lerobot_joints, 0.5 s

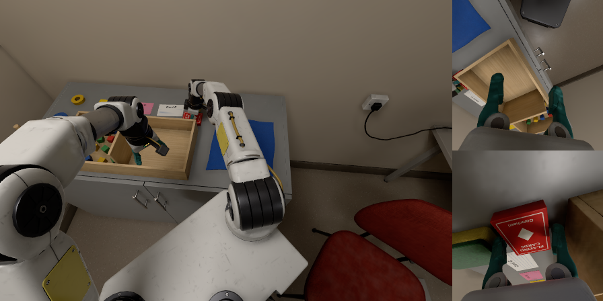R joints 28 84 18 43 -5 49 -69, 607 -340 23, 18 18 -97, -71 71 0, 72. L joints -34 25 4 101 -2 54 39, 396 -76 245, 0 0 -100, 0 100 0, 72. Torso joints 717. Camera -4 -45 804, 40 -33 -86, -64 -77 0
{"right_j1.pos": 28.2, "right_j2.pos": 84.0, "right_j3.pos": 18.0, "right_j4.pos": 43.0, "right_j5.pos": -4.9, "right_j6.pos": 48.7, "right_j7.pos": -69.1, "right_grip.pos": 100, "left_j1.pos": -33.9, "left_j2.pos": 25.0, "left_j3.pos": 3.9, "left_j4.pos": 101.3, "left_j5.pos": -2.1, "left_j6.pos": 53.7, "left_j7.pos": 38.8, "left_grip.pos": 100, "t1.pos": 717.3}

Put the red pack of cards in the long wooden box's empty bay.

{"right_j1.pos": 28.2, "right_j2.pos": 84.9, "right_j3.pos": 18.3, "right_j4.pos": 41.8, "right_j5.pos": -4.8, "right_j6.pos": 49.1, "right_j7.pos": -69.9, "right_grip.pos": 44, "left_j1.pos": -33.9, "left_j2.pos": 25.1, "left_j3.pos": 3.9, "left_j4.pos": 101.3, "left_j5.pos": -2.1, "left_j6.pos": 53.7, "left_j7.pos": 38.8, "left_grip.pos": 100, "t1.pos": 717.3}
